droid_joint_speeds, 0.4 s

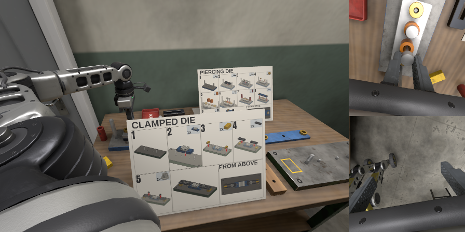R joints 101 -7 62 102 72 115 78, 305 -461 369, 0 0 -100, 0 -100 0, 110. L joints 100 104 -106 90 88 -84 -45, 272 598 128, 0 -1 -100, -52 -85 1, 21. Torso joints 481. Base. Head 52 36. Camera 94 69 521, 50 64 -58, 79 -62 0

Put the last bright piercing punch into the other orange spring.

[0.00, 0.00, 0.00, 0.00, 0.00, 0.00, 0.00, 0.00, -0.01, 0.00, -0.02, 0.00, 0.00, 0.03, 0.00, 1.00, 0.000, 0.000, 0.000, 0.000, 0.00, 0.00]
